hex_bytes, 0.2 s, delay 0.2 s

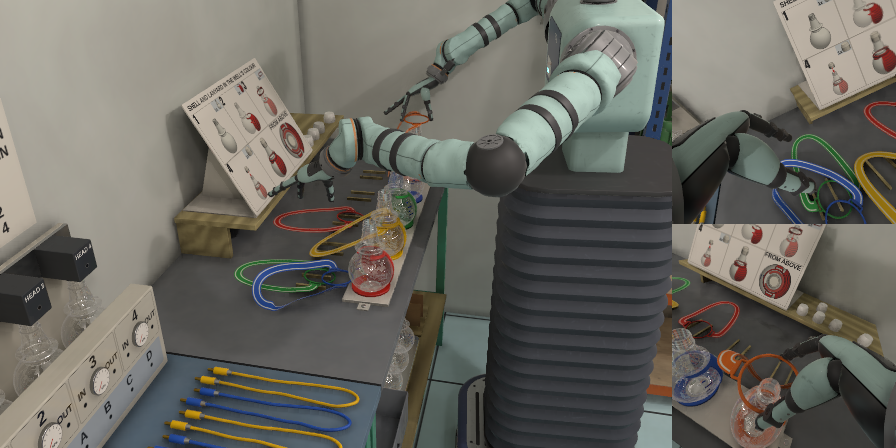R 201 609 1775, -3 89 -45, -97 9 24, 81, tips 8 4 106, 22 82 106, 4 132 82. L -67 576 1210, 5 92 38, 99 1 -15, 79, tips 17 -10 107, 22 -74 108, 4 -129 85. Base. Camera 1596, -2 47 88, 100 5 0

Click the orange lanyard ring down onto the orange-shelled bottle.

8008008008008008000EA80080080080080080080080080080080080080080080005D800800800800800800800800800800800800
